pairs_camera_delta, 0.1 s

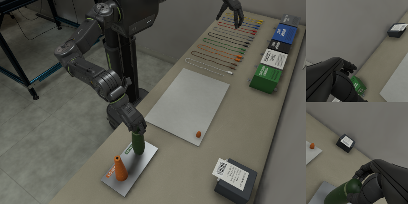R -58 93 766, 5 65 76, 74 48 -46, 28, tips 12 18 104, 19 59 105, 4 60 105, -8 36 47, -18 35 43. L 328 -354 929, 0 66 75, -71 -52 47, 81, tips 13 10 103, 18 -89 104, 3 -90 105, -11 -90 102, -24 -88 86. Base. Camera 828, 0 -67 -75

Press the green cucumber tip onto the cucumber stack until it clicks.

R: position x=+0 y=+4 z=+3 rotation rx=+0.1 ry=-0.1 rz=+0.0 grip=-15 thumb thumb_x=+2 thumb_y=+28 thumb_z=-9 index index_x=-2 index_y=-15 index_z=-4 middle middle_x=+0 middle_y=-14 middle_z=-5 ring ring_x=+0 ring_y=-1 ring_z=+0 little little_x=+0 little_y=+0 little_z=+0 | L: position x=+0 y=+0 z=+0 rotation rx=-0.1 ry=+0.0 rz=+0.0 | base forward=+0 left=+0 turn_left=+0.0
